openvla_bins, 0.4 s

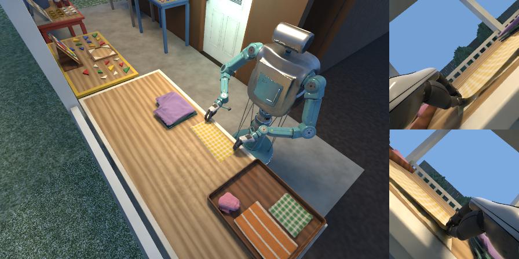R 99 -75 1552, -46 83 32, -53 3 -85, 0, tips 14 39 125, 23 49 125, 4 48 125. L 279 127 1394, -57 72 40, 67 12 73, 0, tips 15 -39 125, 21 -49 125, 4 -48 126. Base. Camera 1970, 4 -64 -77

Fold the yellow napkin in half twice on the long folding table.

128 125 126 128 128 128 0 128 114 132 129 141 132 128 138 130 129 127 126 128 128 128 0 127 142 132 129 115 132 128 117 130 128 128 128
